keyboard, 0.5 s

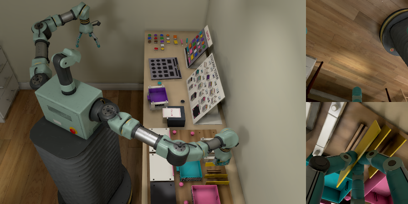R 384 1286 736, 0 100 0, 4 0 -100, 0, tips 0 -8 146, 5 5 145, -4 5 146. L -414 1083 1533, 0 100 0, 88 0 -48, 142, tips 0 82 147, 71 -41 147, -71 -41 147. Base. Camera 1391, 2 74 67, 100 -2 0

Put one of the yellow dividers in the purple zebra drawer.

R> a13 r22 w23 z40
